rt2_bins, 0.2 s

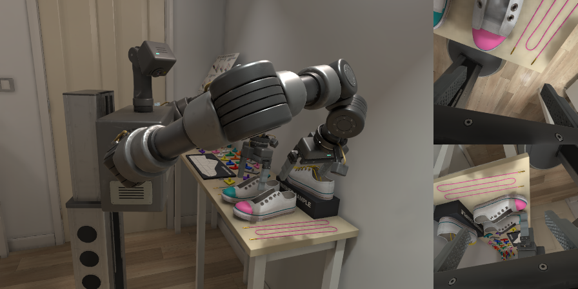R 507 -243 264, -14 55 -82, -97 -24 0, 110. L 407 -53 167, -16 -7 -98, 41 -91 0, 110. Base. Camera 228 -906 507, 7 97 -25, 100 -6 4

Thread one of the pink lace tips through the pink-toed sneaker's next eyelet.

0 128 128 128 128 128 128 0 128 128 126 128 127 127 0 128 128 128
